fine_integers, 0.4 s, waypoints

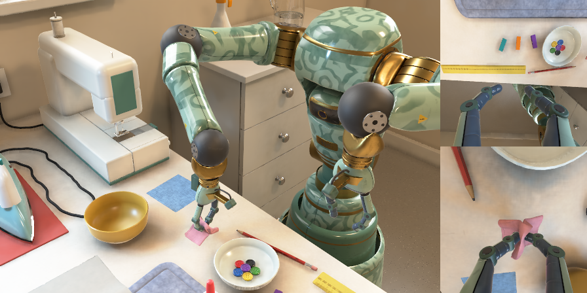R 435 -24 23, 8 1 -100, 99 11 8, 0, tips 0 4 95, 0 15 95. L 399 242 191, 0 0 -100, 0 -100 0, 26, tips 0 18 97, 0 -19 97. Camera 837 467 597, -57 -63 -53, -74 67 0
43451,-2439,2280,20539,23026,913,7,0,358,9451,0,1455,9548,39860,24176,19116,31409,0,-32,2606,0,1824,9657,0,-1872,9688

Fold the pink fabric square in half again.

44331,-2373,3912,18813,21083,4376,0,0,1085,8993,0,167,9039,39857,24181,19102,31420,1,-17,2647,0,1817,9658,0,-1888,9720
